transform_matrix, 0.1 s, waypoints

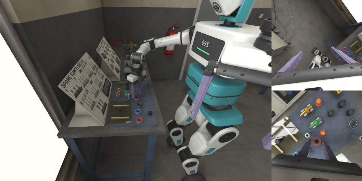R 439 -121 31, 0 0 -100, -76 -65 0, 49. L 306 378 323, 0 0 -100, 76 -65 0, 128. Base. Camera 532 523 542, -11 -80 -59, -99 13 1
right matrix: 0.649 -0.761 0.000 0.439 -0.761 -0.649 0.000 -0.121 0.000 0.000 -1.000 0.031; gripper: 0.049
left matrix: 0.652 0.758 0.001 0.306 0.758 -0.652 0.002 0.378 0.002 0.000 -1.000 0.323; gripper: 0.128
base: 0.000 0.000 0.000

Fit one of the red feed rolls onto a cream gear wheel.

right matrix: 0.650 -0.760 0.003 0.439 -0.760 -0.650 0.001 -0.121 0.001 -0.003 -1.000 0.015
left matrix: 0.653 0.757 0.002 0.306 0.757 -0.653 0.002 0.377 0.003 0.000 -1.000 0.323
